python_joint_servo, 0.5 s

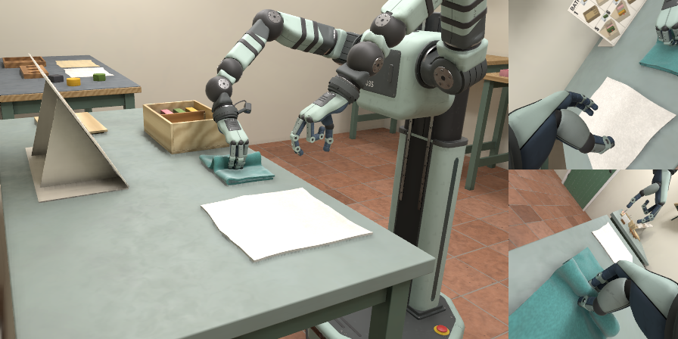R joints 110 9 37 70 0 -40 -85, 559 -4 17, 0 2 -100, 0 100 2, 7, tips 12 23 105, 18 43 106, 4 43 105, -11 39 103. L joints 157 17 -3 116 3 -3 -20, 519 265 134, 0 0 -100, -100 9 0, 50, tips 12 -8 105, 20 -71 105, 5 -71 105, -8 -34 56. Torso joints 655. Base. Camera 1055 1048 423, -43 -84 -34, -89 45 2
right.servo_j([1.912, 0.160, 0.645, 1.226, -0.008, -0.704, -1.486])
right.gripper.move(0.007)
right.move_thumb(0.012, 0.023, 0.105)
right.move_index(0.018, 0.043, 0.106)
right.move_middle(0.004, 0.043, 0.105)
right.move_ring(-0.011, 0.039, 0.103)
left.servo_j([2.739, 0.293, -0.047, 2.029, 0.052, -0.054, -0.350])
left.gripper.move(0.050)
left.move_thumb(0.012, -0.008, 0.105)
left.move_index(0.020, -0.071, 0.105)
left.move_middle(0.005, -0.071, 0.105)
left.move_ring(-0.008, -0.034, 0.056)
torso.move(0.655)
base.move(0.000, 0.000, 0.000)

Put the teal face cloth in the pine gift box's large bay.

right.servo_j([1.930, 0.164, 0.648, 1.238, -0.005, -0.710, -1.477])
right.gripper.move(0.000)
right.move_thumb(0.015, 0.050, 0.095)
right.move_index(0.016, 0.028, 0.099)
right.move_middle(0.004, 0.036, 0.102)
right.move_ring(-0.011, 0.039, 0.102)
left.servo_j([2.741, 0.293, -0.047, 2.030, 0.052, -0.054, -0.350])
left.move_thumb(0.013, -0.007, 0.104)
left.move_ring(-0.008, -0.034, 0.055)
